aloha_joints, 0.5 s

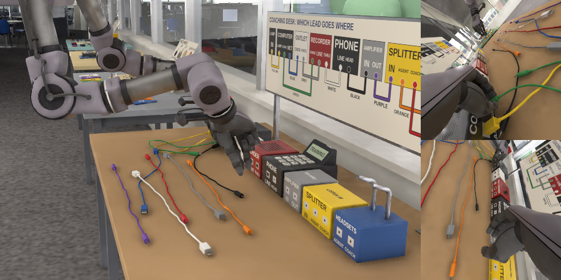R joints 6 11 100 37 -78 -78, 498 -274 928, 32 -18 -93, 29 95 -8, 29, tips 15 25 124, 22 69 125, 5 69 126, -11 40 67, -27 38 59. L joints 11 23 71 74 -72 -97, 473 305 841, 23 -17 -96, -23 95 -23, 6, tips 15 -36 124, 21 -57 125, 5 -57 125, -12 -43 56, -28 -40 51. Torso joints 603. Base. Camera 383 -1395 1291, 4 97 -26, 100 -4 0
[0.184, 0.394, 1.247, 1.284, -1.260, -1.701, 0.07, 0.015, -0.036, 0.124, 0.021, -0.057, 0.125, 0.005, -0.057, 0.125, -0.012, -0.043, 0.056, -0.028, -0.040, 0.051, 0.101, 0.199, 1.750, 0.644, -1.355, -1.360, 0.30, 0.015, 0.025, 0.124, 0.022, 0.069, 0.125, 0.005, 0.069, 0.126, -0.011, 0.040, 0.067, -0.027, 0.038, 0.059, 0.603, 0.000, 0.000, 0.000]

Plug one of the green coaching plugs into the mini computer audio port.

[0.155, 0.396, 1.293, 1.285, -1.208, -1.703, 0.00, 0.016, -0.057, 0.116, 0.021, -0.047, 0.120, 0.005, -0.047, 0.120, -0.012, -0.043, 0.056, -0.027, -0.040, 0.051, 0.104, 0.198, 1.748, 0.644, -1.355, -1.360, 0.30, 0.015, 0.024, 0.124, 0.022, 0.069, 0.125, 0.005, 0.069, 0.125, -0.011, 0.040, 0.067, -0.027, 0.038, 0.059, 0.603, 0.000, 0.000, 0.000]
